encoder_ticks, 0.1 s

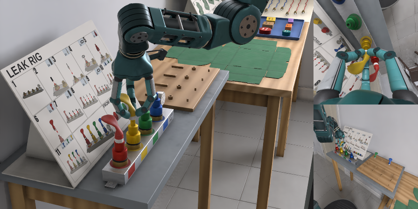R joints -37 22 83 -42 -114 -85, 437 189 115, 0 0 -100, -31 95 0, 11, tips 0 -10 151, 11 6 150, -17 10 151. Torso joints 842. Base. Camera 262 1167 605, 11 -90 -43, -99 -12 0
1623,2298,2996,1576,750,1081,11,0,-10,151,11,6,150,-17,10,151,842,0,0,2048

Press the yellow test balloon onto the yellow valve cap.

1625,2297,2992,1577,755,1083,0,-2,4,143,-3,0,142,7,-9,134,842,0,0,2048
